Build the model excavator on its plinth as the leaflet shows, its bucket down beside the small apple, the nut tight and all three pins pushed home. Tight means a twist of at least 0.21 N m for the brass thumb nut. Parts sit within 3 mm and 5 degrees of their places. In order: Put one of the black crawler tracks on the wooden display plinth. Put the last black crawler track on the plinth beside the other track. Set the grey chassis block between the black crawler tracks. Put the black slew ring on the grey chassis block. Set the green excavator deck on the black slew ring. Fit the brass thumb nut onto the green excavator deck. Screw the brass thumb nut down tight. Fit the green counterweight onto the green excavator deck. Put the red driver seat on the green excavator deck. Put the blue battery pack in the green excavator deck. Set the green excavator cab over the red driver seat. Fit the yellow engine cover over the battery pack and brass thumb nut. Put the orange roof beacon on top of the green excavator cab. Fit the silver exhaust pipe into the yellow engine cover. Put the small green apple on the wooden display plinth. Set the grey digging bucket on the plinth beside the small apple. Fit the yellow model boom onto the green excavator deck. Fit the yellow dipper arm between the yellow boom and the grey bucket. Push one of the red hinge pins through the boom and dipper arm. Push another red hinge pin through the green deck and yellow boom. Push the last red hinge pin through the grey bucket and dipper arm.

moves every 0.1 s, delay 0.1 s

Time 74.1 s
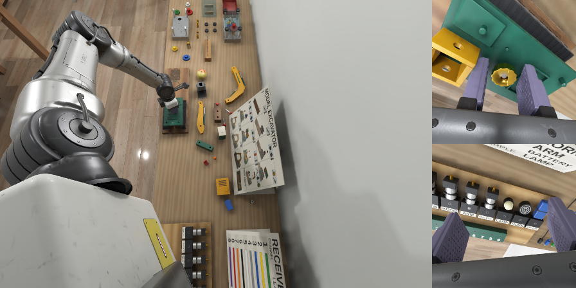C569 R509684171499600498551499414094e441622130 L447710378500600500548500412033e416592356 E561569

L500500500500494500500
L500500500500473500500
L500500500500452500500
L500500500500443500500
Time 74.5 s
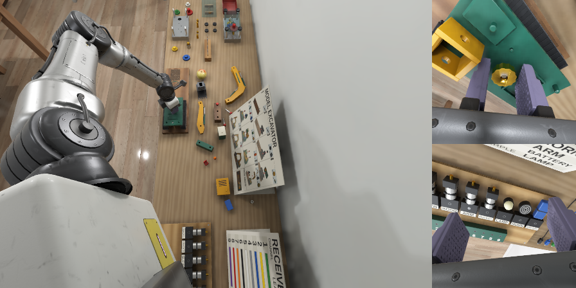C569 R509684171499600498551499414094e441622130 L447710378500600500578500437033e415592356 E561569

L500500500500442500500
L500500500500442500500
L500500500500441500500
L500500500500441500500
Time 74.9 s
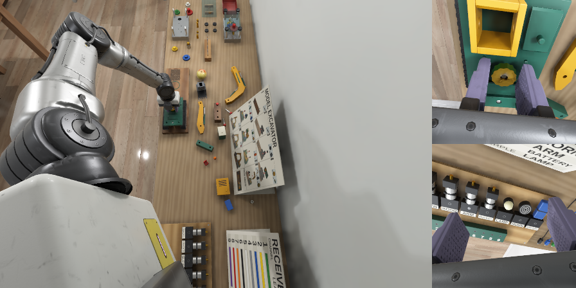C569 R509684171499600498551499414094e441622130 L447710378500600500598500520033e415593356 E561569

L500500500500442500500
L500500500500442500500e502499501
L499500500500441500500
L500500500500441500500
